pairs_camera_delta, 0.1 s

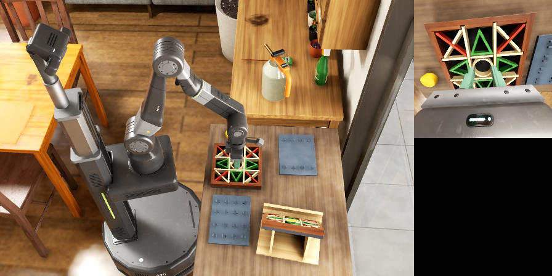R 122 94 1772, 5 61 79, -8 79 -60, 38. Base. Camera 2343, -6 -60 -79

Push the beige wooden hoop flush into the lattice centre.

position x=+0 y=+5 z=+7 | base forward=+0 left=+0 turn_left=+0.0
